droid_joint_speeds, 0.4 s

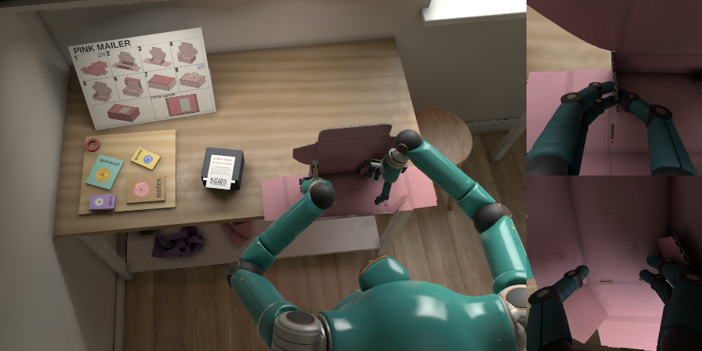R joints 59 26 -38 75 67 -98 51, 490 -75 843, -13 24 -96, 99 -7 -15, 77, tips 0 -46 145, 12 53 146, -12 45 147. L joints 42 29 -38 106 21 -89 140, 525 119 853, 56 -2 -83, -4 -100 0, 0, tips 0 9 144, 12 -6 146, -12 -3 146. Torso joints 487. Base. Camera -128 297 2286, 44 -2 -90, -9 -100 -3

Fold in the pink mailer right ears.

[0.03, 0.01, 0.03, -0.14, 0.08, -0.09, 0.00, 0.74, 0.000, 0.065, -0.013, 0.000, -0.062, -0.004, 0.000, -0.053, -0.008, 0.00, 0.00, 0.00, 0.00, 0.00, 0.00, 0.00, 1.00, 0.000, 0.000, 0.000, 0.000, 0.000, 0.000, 0.000, 0.000, 0.000, 0.000, 0.000, 0.000, 0.000]
